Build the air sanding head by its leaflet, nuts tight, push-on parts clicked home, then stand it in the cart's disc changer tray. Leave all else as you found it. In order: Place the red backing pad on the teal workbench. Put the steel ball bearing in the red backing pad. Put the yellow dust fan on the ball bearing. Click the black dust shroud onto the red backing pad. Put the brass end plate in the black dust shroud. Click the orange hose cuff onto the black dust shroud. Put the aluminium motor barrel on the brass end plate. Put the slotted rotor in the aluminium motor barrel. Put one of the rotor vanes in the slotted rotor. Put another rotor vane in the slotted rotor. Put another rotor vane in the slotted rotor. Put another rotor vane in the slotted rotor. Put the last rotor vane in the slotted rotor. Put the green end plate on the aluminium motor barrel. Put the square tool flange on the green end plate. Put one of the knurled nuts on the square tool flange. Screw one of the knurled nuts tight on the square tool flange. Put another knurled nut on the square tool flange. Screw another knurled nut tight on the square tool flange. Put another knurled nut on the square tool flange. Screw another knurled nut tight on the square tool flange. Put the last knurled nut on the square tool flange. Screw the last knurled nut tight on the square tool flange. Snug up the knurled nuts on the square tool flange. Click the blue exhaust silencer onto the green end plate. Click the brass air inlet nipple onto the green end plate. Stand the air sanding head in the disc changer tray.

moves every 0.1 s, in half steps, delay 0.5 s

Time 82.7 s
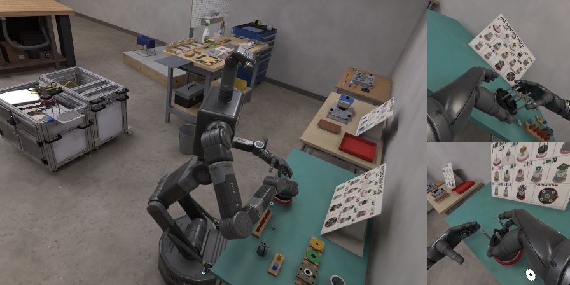C535 R624730511510560580598507483075t515505627i527603625m495587631r486607622l472604602e547704414 L625735538498509400400500502096t515512623i521394624m504394625r487393622l472396602e527731608

hold
hold
R501502502
hold
hold
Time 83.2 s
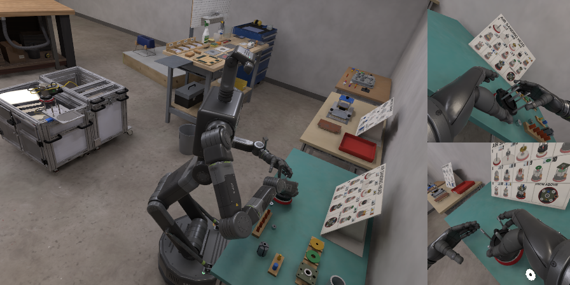C535 R624731511510559580598506483075t516504627i527603625m495587631r486607622l472604602e547704414 L625735538498509400400500502096t515512623i521394624m504394625r487393622l472396602e527731608

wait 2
R502502503t501508501i499494502m499500500r501500500
Rt499500500i500499500m500499500r500500501
Rt500499500i500501500m500501500r500499500
Rt500499500m500503499r500499500
Rt501499500i500502499m499504499
Rt501498500i500502500m500503499
Rt500492498i497501499m502503496r502500500
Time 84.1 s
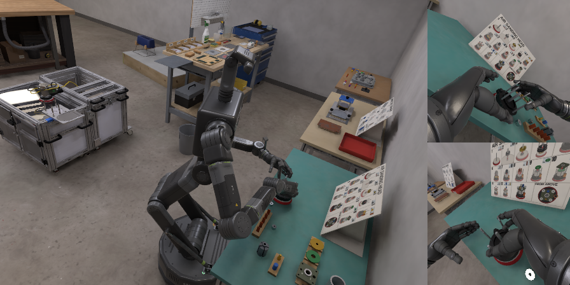C535 R624731510510559580598506483077t517504627i528604625m495587631r486608621l472604602e547704414 L625735538498509400400501502096t515512623i521394624m504394625r487393622l472396602e527731608

Rt499488497i495500500m505505496r502499500
Ri495499500m504507496
Ri494499500m501511497
Ri495498500m502513498r501500500
Rm502515499
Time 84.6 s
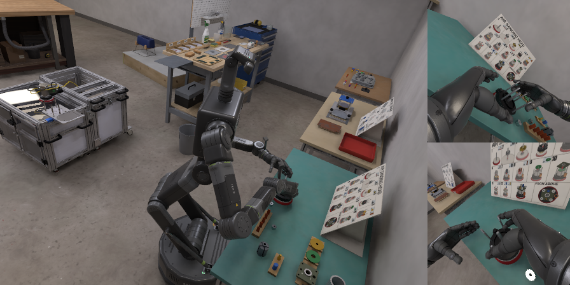C535 R625731510510559580598506483083t517500626i527607624m496589630r485608621l472604602e547704415 L625735538498509400400500502096t515512623i521394624m504394625r487393622l472396602e527731608

Rt499499500m503514499
Ri500498501m502503500
Rm501498500
hold
Ri501497501
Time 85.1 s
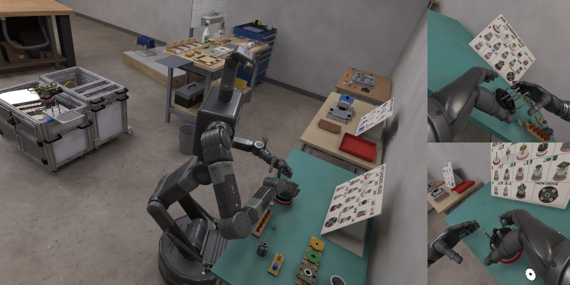C535 R624731511510560580598506483096t516489623i519607623m501602625r487607621l472604602e547704415 L625735538498509400400501502096t515512623i521394624m504394625r487393622l472396602e527731608

Ri502496501
Ri502495501
Ri501494502
Ri501493502
Ri500492502
hold
Ri499492502
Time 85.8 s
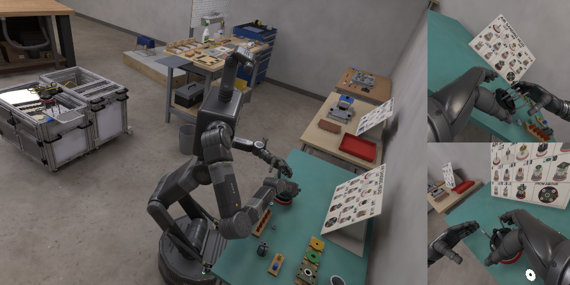C535 R625731510510560580598506483096t515488623i520605624m504607625r487607621l472604602e547704415 L625735538498509400400500502096t515512623i521394624m504394625r487393622l472396602e527731608

hold
Ri499493502
Ri499493502
Ri500496501
hold
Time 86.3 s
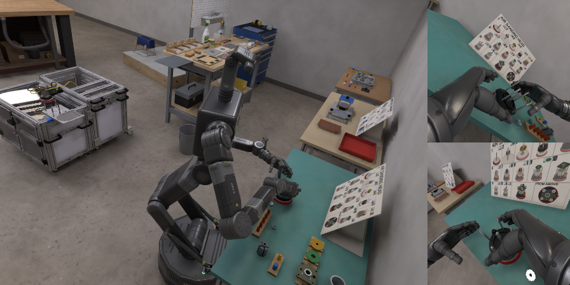C535 R625731511510560580598506483096t515488623i521601625m504607625r487607621l472604602e547704415 L625735538498509400400500502096t515512623i521394624m504394625r487393622l472396602e527731608

Ri501501499
Ri501502499
Ri501503499
Ri500503499
hold
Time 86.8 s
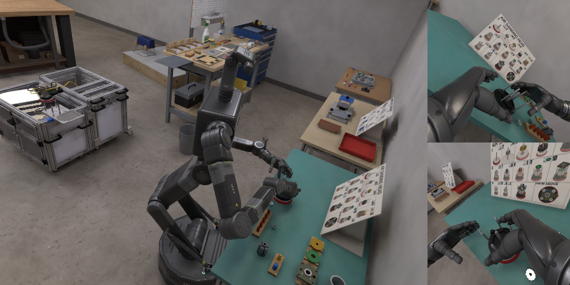C535 R624731511510560580598506483096t515488623i520594627m504607625r487607621l472604602e547704415 L625735538498509400400501502096t515512623i521394624m504394625r487393622l472396602e527731608

hold
Ri500506499
Ri500508499
hold
Ri500503499
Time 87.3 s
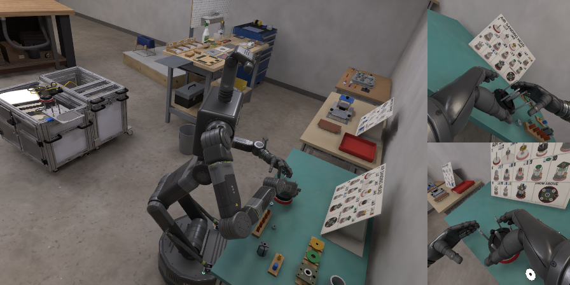C535 R624731511510560580598506483096t515488623i521596626m504607625r487607621l472604602e547704415 L625735538498509400400501502096t515512623i521394624m504394625r487393622l472396602e527731608

hold
hold
hold
hold
hold
hold
